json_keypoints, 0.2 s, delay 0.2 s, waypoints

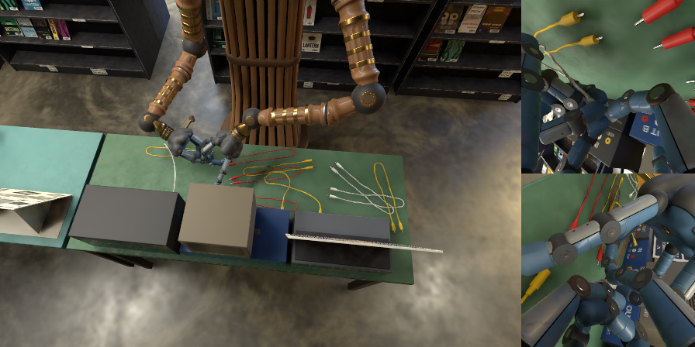R 511 -185 884, 32 86 -40, 86 -9 50, 0, tips 0 17 152, 11 0 179, 0 -24 111, -10 0 178. L 533 -175 883, 38 -64 -66, -14 67 -73, 5, tips 0 13 162, 122 0 175, 0 -12 161, -121 0 175. Base. Camera 1098 121 2061, -41 -6 -91, -9 100 -3
{"right": {"points": [473.3, -288.7, 931.3, 502.8, -184.4, 878.8, 520.1, -186.3, 888.8], "thumb": [0.0, 17.2, 152.4], "index": [10.8, -0.3, 178.9], "middle": [-0.1, -24.0, 111.0], "ring": [-10.2, -0.1, 178.5]}, "left": {"points": [487.3, -97.3, 963.0, 531.3, -166.2, 874.3, 534.7, -182.9, 892.5], "thumb": [0.0, 12.9, 161.9], "index": [122.1, -0.2, 175.3], "middle": [-0.1, -11.7, 161.2], "ring": [-120.9, 0.3, 175.4]}, "base": [0.0, 0.0, 0.000]}

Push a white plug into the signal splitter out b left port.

{"right": {"points": [473.4, -288.6, 931.2, 502.9, -184.4, 878.7, 520.2, -186.2, 888.6], "thumb": [0.0, 19.4, 150.0], "index": [-4.9, 0.7, 169.2], "middle": [-0.1, -25.7, 113.1], "ring": [4.9, -0.8, 169.2]}, "left": {"points": [489.7, -95.1, 964.5, 532.8, -162.2, 873.6, 537.1, -182.0, 895.1], "thumb": [0.0, 15.6, 162.1], "index": [123.0, -0.2, 175.3], "middle": [-0.1, -14.3, 161.6], "ring": [-120.8, 0.3, 175.5]}, "base": [0.5, -0.2, 0.000]}
